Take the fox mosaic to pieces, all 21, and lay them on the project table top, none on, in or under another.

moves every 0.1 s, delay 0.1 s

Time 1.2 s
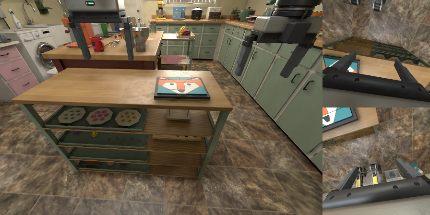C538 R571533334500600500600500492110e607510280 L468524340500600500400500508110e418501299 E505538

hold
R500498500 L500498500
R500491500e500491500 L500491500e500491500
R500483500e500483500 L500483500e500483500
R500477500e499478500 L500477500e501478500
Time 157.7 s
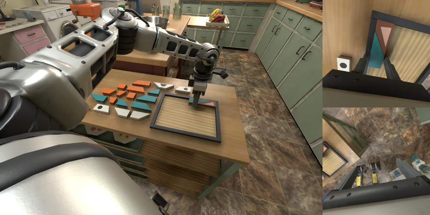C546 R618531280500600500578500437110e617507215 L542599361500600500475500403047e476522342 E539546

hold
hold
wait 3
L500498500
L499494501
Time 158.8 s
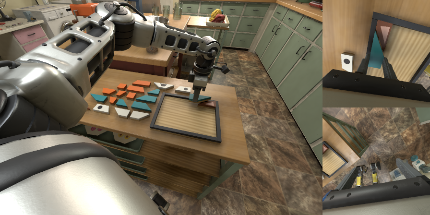C546 R618531280500600500578500437110e617507215 L542593361500600500475500403036e475520342 E539546

L475478509
L461488513
L453497516e457496500
L449503517e457498498
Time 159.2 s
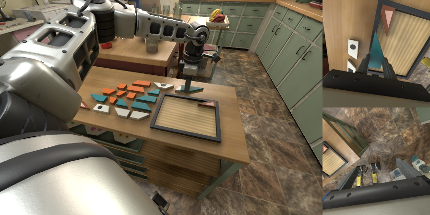C546 R618531280500600500578500437110e617507215 L529585365500600500475500403036e464515342 E539546

L449503518500500500500
L449504518
L449504517
L450503516
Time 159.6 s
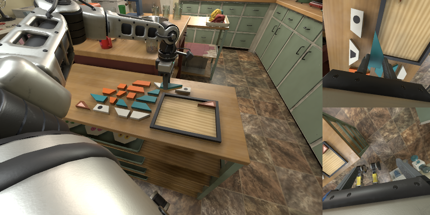C546 R618531280500600500578500437110e617507215 L504587374501600500475500403036e441517340 E539546

L450502517
L450502517
L451502516
L450503516
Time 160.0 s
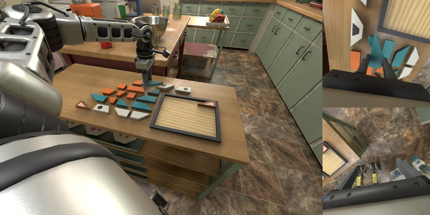C546 R618531280500600500578500437110e617507215 L485587380501600500475500403036e431519336 E539546

L449505517
L449504517
L450502517
L451502517e489501492
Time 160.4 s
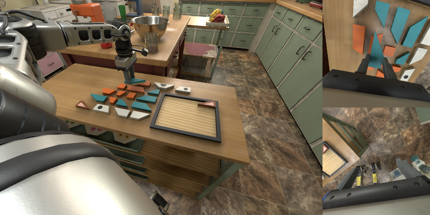C546 R618531280500600500578500437110e617507215 L460589389501600500475500403036e419524330 E539546

L452503518
L452502518
L450503518
L450504518
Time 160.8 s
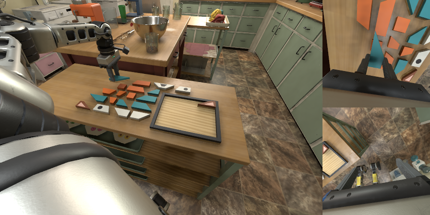C546 R618531280500600500578500437110e617507215 L438590396501600500475500403036e417524329 E539546

L455507516
L469518511
L485528506
L495528502
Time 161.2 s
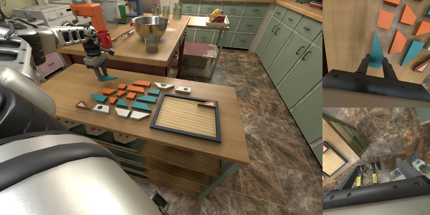C546 R618531280500600500578500437110e617507215 L425596401501600500475500403036e419526330 E539546

L498521500
L500511499500499500500
hold
hold
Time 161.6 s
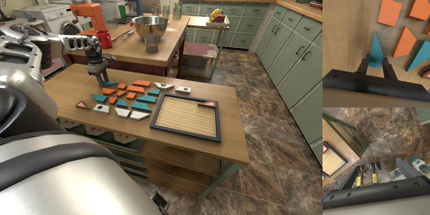C546 R618531280500600500578500437110e617507215 L424603401500600500476500403036e421529332 E539546

L500500500
L500500500500500500515
L500500500500500500511
hold
hold
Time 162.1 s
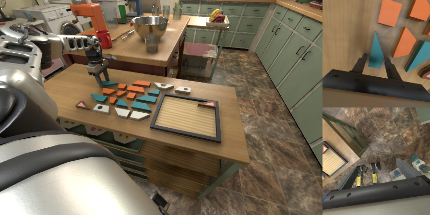C546 R618531280500600500578500437110e617507215 L424603401500600500476500403050e421529332 E539546

L500498500
L501487500
L505476499
L520476493
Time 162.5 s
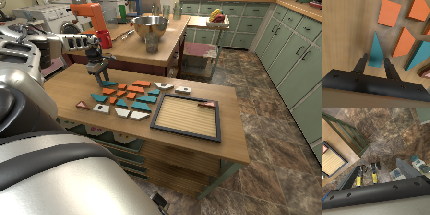C546 R618531280500600500578500437110e617507215 L424601401500600500475500403047e421528332 E539546

L536482487
L544490484
L547496483e499495498
L550500483e503495501
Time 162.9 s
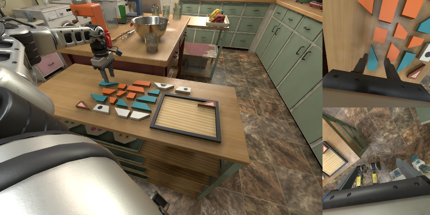C546 R618531280500600500578500437110e617507215 L437593397500600500476500403047e417526329 E539546

L552501483e508495505
L551502483e512496508
L552501483e515494509
L552501482
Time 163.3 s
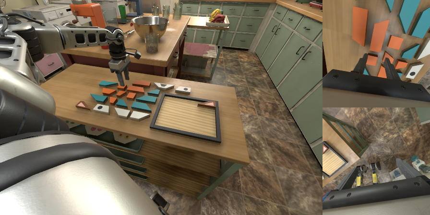C546 R618531280500600500578500437110e617507215 L459593389500600500476500403047e420523331 E539546

L552500482
L550501482
L550502483
L549502484
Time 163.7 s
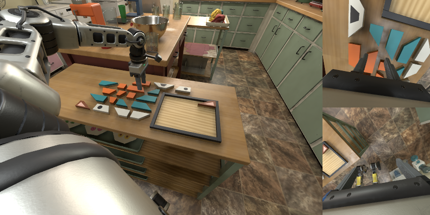C546 R618531280500600500578500437110e617507215 L484593380500600500476500403047e432520337 E539546

L550502484
L551501485e535494510
L551501485e539494509
L550500484e540497507
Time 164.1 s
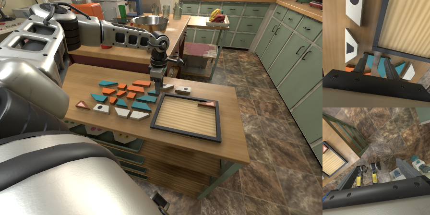C546 R618531280500600500578500437110e617507215 L504594374500600500476500403047e443519341 E539546

L550500483e538499504
L550500483500501499500e540499502
L550500485
L550500484
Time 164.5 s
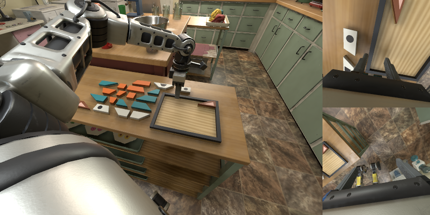C546 R618531280500600500578500437110e617507215 L528594366500600500475500403047e466518343 E539546

L551499483
L551498483
L548499484
L540500487
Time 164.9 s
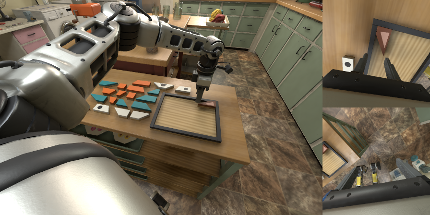C546 R618531280500600500578500437110e617507215 L550594359500600499475499403047e486521339 E539546

L530501491
L519501495
L509502498
L503502500
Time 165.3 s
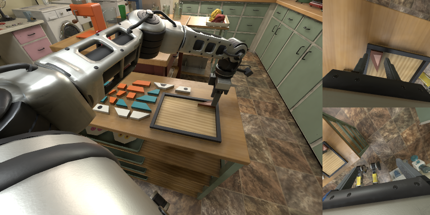C546 R618531280500600500578500437110e617507215 L561594356500600500475500403047e494522336 E539546

hold
hold
hold
L500502500
L501506500
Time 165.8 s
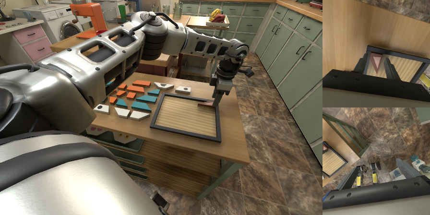C546 R618531280500600500578500437110e617507215 L562595355500600500475500403047e495523335 E539546

L501511500
L501513500
L500509500
hold
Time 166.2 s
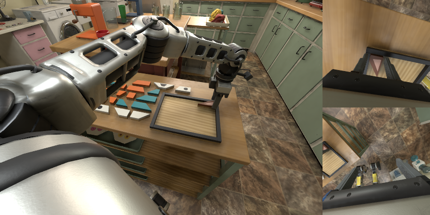C546 R618531280500600500578500437110e617507215 L563599355500600500475500403047e496525335 E539546

hold
hold
L500500500500500500480
hold
hold
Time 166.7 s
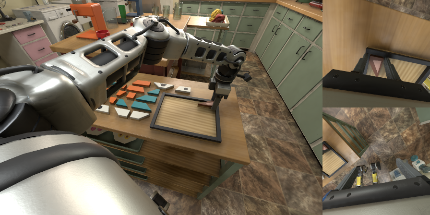C546 R618531280500600500578500437110e617507215 L562599355500600500475500403036e496526335 E539546

hold
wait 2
L500497500
L499491500
L498483500
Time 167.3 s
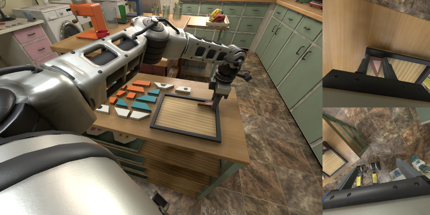C546 R618531280500600500578500437110e617507215 L562599355500600500475500403036e495525335 E539546

L499475499
L493472503
L482475509
L469484516e472486510
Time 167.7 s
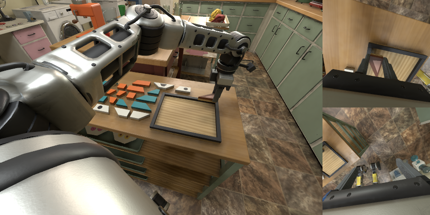C546 R618531280500600500578500437110e617507215 L558587357501600500475500403036e490519337 E539546

L459494520
L453501523
L451504526
L451504526
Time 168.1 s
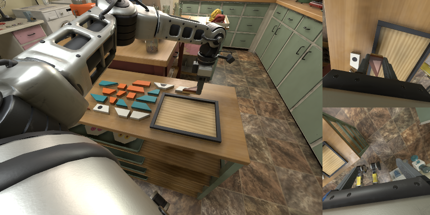C546 R618531280500600500578500437110e617507215 L542586365501600500475500403036e477516341 E539546

L451504524
L450503524
L451502524e465500499
L451501524e469499498
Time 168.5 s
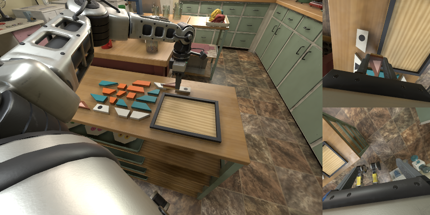C546 R618531280500600500578500437110e617507215 L520587376501600500475500403036e460517343 E539546

L452502524
L451503525
L451504525
L451504524
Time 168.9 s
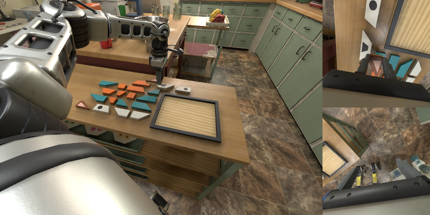C546 R618531280500600500578500437110e617507215 L499588387501600500475500403036e446518341 E539546

L451504524
L451504524
L451504523
L452504523
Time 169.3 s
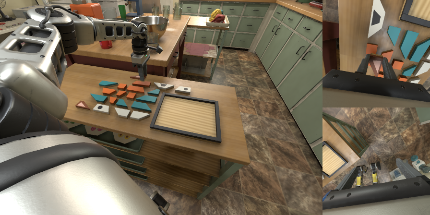C546 R618531280500600500578500437110e617507215 L478590398501600499475500403036e438521339 E539546

L453505523
L462512519501499501500
L477524512
L490529506
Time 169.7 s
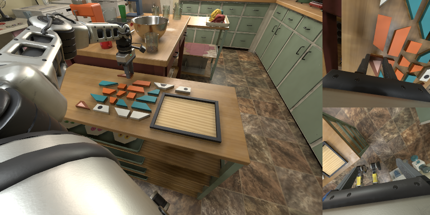C546 R618531280500600500578500437110e617507215 L459596407500600500476500403036e437527339 E539546

L497526503
L500517501
hold
hold
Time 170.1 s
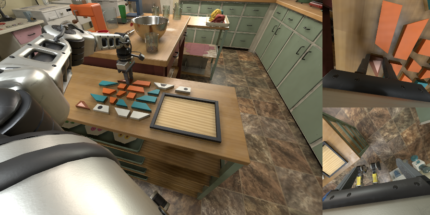C546 R618531280500600500578500437110e617507215 L458603407500600500476500403036e439530340 E539546

hold
L500501500
hold
hold
hold
L500500500
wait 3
L500500500500500500515
L500500499500500500511
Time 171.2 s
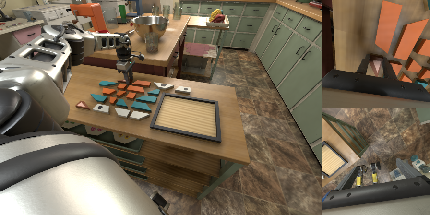C546 R618531280500600500578500437110e617507215 L458603407500600500475500403050e439530340 E539546

hold
hold
hold
hold
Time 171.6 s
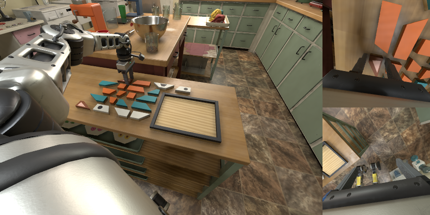C546 R618531280500600500578500437110e617507215 L458603407500600500476500403050e439530340 E539546

hold
hold
L500497500
L499486500
L498473499
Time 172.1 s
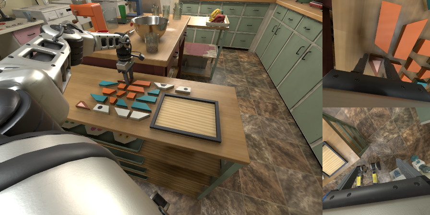C546 R618531280500600500578500437110e617507215 L458603407500600500476500403047e438530340 E539546

L500462496
L502458490
L502458480
L501460470
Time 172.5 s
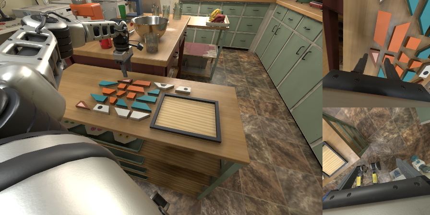C546 R618531280500600500578500437110e617507215 L458588405500600500475500403047e433523338 E539546

L501462464
L501465463
L501473469
L501481478
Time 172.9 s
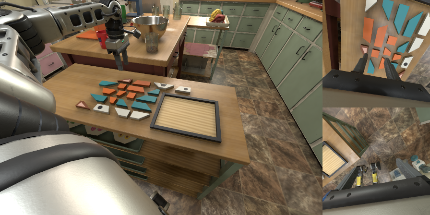C546 R618531280500600500578500437110e617507215 L458571391500600501475501403047e419521330 E539546

L501490488
hold
hold
hold
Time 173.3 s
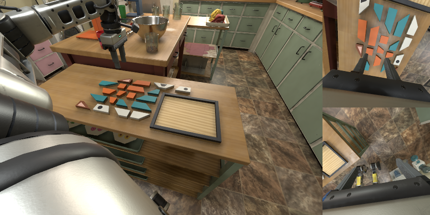C546 R618531280500600500578500437110e617507215 L459566385500600501476501403047e415521327 E539546

hold
hold
hold
hold
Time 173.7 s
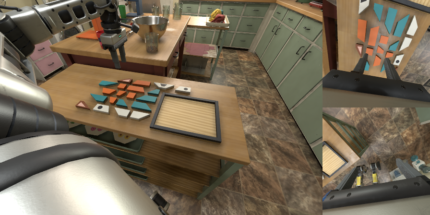C546 R618531280500600500578500437110e617507215 L459566385500600500476500403047e416521328 E539546

hold
hold
hold
hold
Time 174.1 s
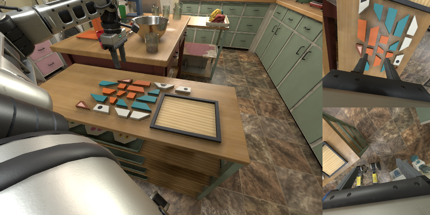C546 R618531280500600500578500437110e617507215 L459566385500600500476500403047e416521328 E539546

done
